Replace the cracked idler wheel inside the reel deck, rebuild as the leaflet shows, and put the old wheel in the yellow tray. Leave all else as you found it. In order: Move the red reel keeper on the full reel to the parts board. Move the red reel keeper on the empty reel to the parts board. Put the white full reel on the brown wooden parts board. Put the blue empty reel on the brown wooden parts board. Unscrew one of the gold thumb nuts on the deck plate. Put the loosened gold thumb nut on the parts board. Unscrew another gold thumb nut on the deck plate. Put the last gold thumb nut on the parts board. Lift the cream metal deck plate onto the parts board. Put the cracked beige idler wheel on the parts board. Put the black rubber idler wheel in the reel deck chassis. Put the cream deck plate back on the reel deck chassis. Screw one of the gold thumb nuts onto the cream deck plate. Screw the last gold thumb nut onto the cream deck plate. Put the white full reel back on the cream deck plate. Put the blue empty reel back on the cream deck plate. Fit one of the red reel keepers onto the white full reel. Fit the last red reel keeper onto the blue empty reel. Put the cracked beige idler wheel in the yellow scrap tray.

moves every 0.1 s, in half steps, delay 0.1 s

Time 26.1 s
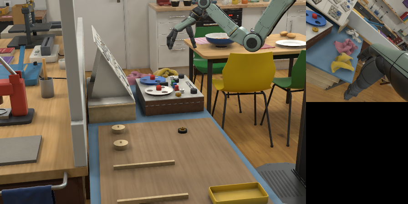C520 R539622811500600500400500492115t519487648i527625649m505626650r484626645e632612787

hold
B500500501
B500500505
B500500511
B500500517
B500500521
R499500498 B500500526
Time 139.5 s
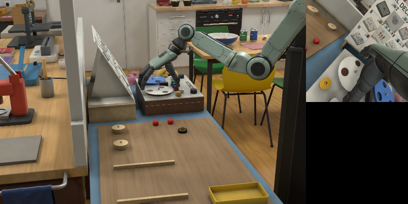C520 R506640681498600504402499479115t520476641i527636642m505636643r484637639e609611655

R497520500
R500512500
hold
hold
R500500500t500503501i500498501m500499501r500499501
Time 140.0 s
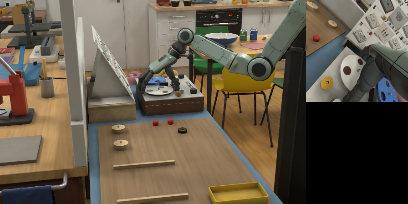C520 R506643681498600505402499480115t520476641i527636643m505636643r484637639e610612654

Rt500506503i500495503m500495503r500495503
hold
Rt500503502i500496503m500495503r500495503
Rt500502501i500496502m500496502r500496503
Rt500503502
Rt500501500m501500500
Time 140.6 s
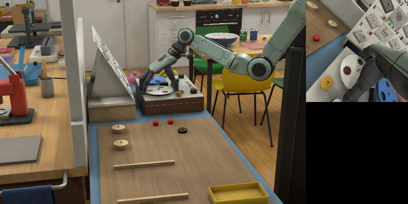C520 R506643681498600505402499480115t520482645i527630647m505629648r484630643e610612654

Rt500505501i500496501m500499500r500495502
Rt500510502i500493502m500498500
Rt500512503i500493503m500497501r500497501
Rt500509502i500493503m500497501r500499500
Rt500509502i500492503m500497501r500498500
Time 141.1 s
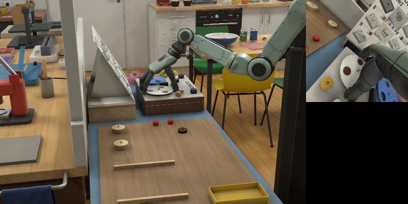C520 R505643681498600505402499480115t520489647i527627648m505628648r484625646e610612654

Ri499490503m500496501r500498500
R506502501t500507502i499491503
R511502502t500506502i499493502m500497501
R510502503t500503501i499494502m500497501r500499500
Rt499500500i499494502m501498501
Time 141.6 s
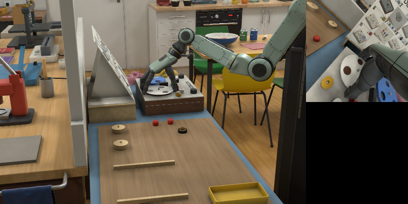C520 R506643681498600505402499480115t520490647i527629647m505629649r484624645e610612654

Rt499498499i499495502m501498500
R507502502t500497499
Rt500497499i500495501m500498500r500499500
Rt500497499
Rt500496499i500498500m500499500r500506498
R508500501t500497500i500497501r500507498
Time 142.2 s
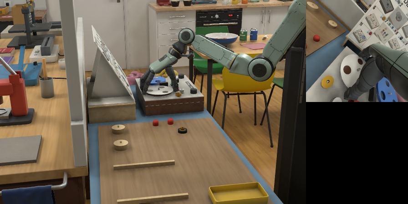C520 R506643681498600505402499480115t519486646i528630646m505630648r484625645e611612654

R502498499500500500500
Rm500497501r500501500
R501498502i499495502m500496501r500498501
Ri499495502
Ri499494502m501497500
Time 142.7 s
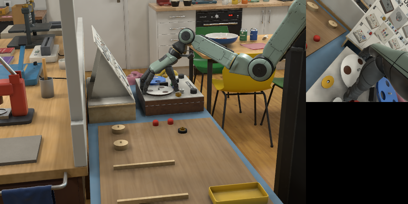C520 R506643681498600505402499480115t519483646i528631647m505630648r484630644e610612654

Rm501497500
R508500501i499494502
R512502503
Ri499493502m500496501
hold
Ri499491503m500494501
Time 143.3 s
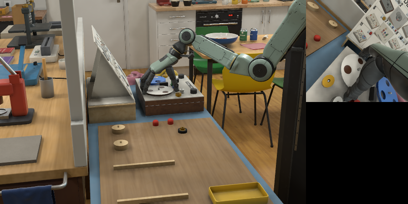C520 R507643681498600505402499480115t519484646i528632646m505631648r484629644e611612654

Ri499490503
R504500502i499489504m501493502
R498498501
R494498499t500498498i499492502m501496499r500503498
Rt500495497i499497500m500501497r500505497
Ri499500498m500504496
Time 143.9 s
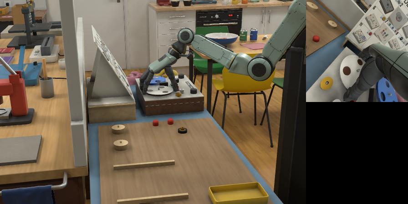C520 R505643681498600505402499480115t519482645i527627647m505627647r483632642e610612654

Ri499501498m500505497
Rt500503501i500503499m500500501r500497502
Rt500505503i501506498m500499502r500495503
Rm500499503
Rt500501501i500501500m500502500
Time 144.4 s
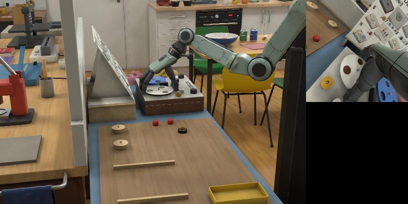C520 R506643681498600505402499480115t519483646i527633644m505630647r484629644e610612654

Rt500505501i500496502m500499500
Rt500501500i500499501m500497501
Ri500497502
Rt500501500i500499500m500501500
Rt500507502i500496501m500499500r500498501
Rt500514503i500493502m500496500r501500500
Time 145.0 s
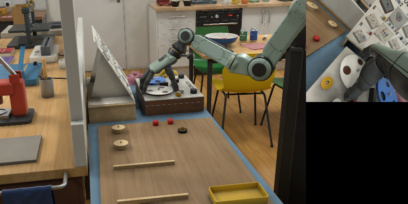C520 R506643681498600505402499480115t519486646i527630646m505630648r484629644e610612654

Rt500513503r500497501
Ri500494502
Rm500496501
R504500502i499494502
R508500501t500512503i499490504m500492503r500497500
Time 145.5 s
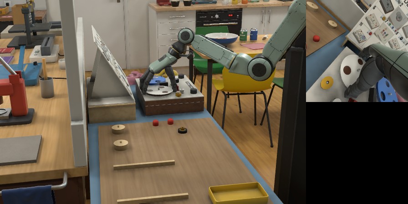C520 R506643681498600505402499480115t520491648i528629646m505629648r484626645e610612654

Rt500507503i499492504m500493503r500495500
Rt500504501i499493503r500499500
Rt500503501i499494502m501494501r500499500
Rt499502501
Ri499495502m501495501
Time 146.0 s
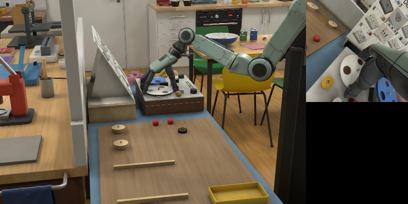C520 R506643681497600505402499480115t520489648i527629647m505629649r483624645e610612654

Rt500502501
Rt500506502i499492503m501494501r500498501
R504504502t500516503i499486504m501490501r501497501
R502506503t500528504i499480505m501487501r501495501
R501506502t500533504i499478505m501485501
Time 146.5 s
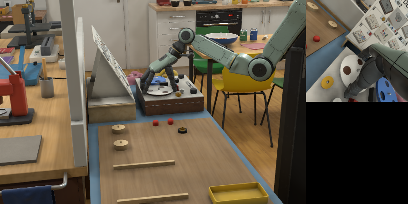C520 R506643681497600505402499480115t520490648i528628648m505628649r484623645e610612654

R501508502i499479505
R501508502r500495501
Rm501487501
Rt499533504i498481505
hold
Rt499522504i499487504m500492501r500497501
R501504502t500505501i500497501m500498500r500499500
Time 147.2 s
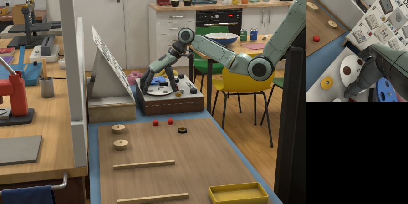C520 R506643681497600505402499480115t520490648i528628648m505627649r483622646e610612654

R501502502498500501500t500499500i500500499m500501500r500501500
R500500500495500504500
R497498500492500503500i500501499m500501499r500501500
R492498499492500503500t500501500r500502500
R489498498494500505500t500498500i500504498m500503498r500504499
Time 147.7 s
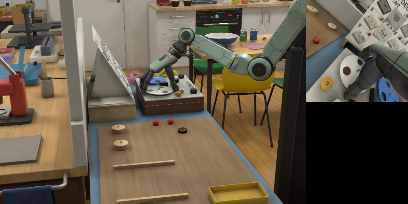C520 R505643681496600501402496480115t520487647i528629647m505629648r483624645e610612655

R493502500t500491496i500507496m500507496r500509496
R497506500t499490493i499509494m500510494r500512494
Rt500487490i499510493m500510493r500511493
Rt498493494i499506496m500505496r500507495
Rt500499499i500499501m500498501r501499501
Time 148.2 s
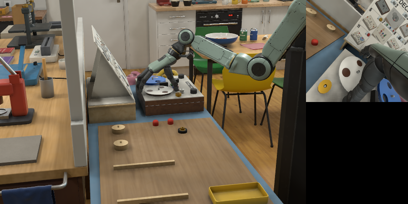C520 R504643680494600499402494480115t520472638i527641639m505641640r483638638e610612656

Rt500505504i500493505m500493505r501493505
Rt501509505i500490506m500491506r500490506
Rt500511506i500489506m500490506r500489505
Rt500509505i500490506m500489505r500489503
Ri500490505m500489503r500489502
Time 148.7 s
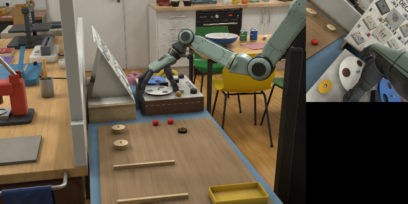C520 R504643680494600499402494480115t520481645i527628647m505627649r484625645e610612656

Rt500499499i500489502m500489501r500490501
Ri500490501m500489500r500491500
Rt500514503i500495501m500498500r500500499
Rt500535507i499488504m501496501r500502500
Rt501553505i499478504m501491501r500503500
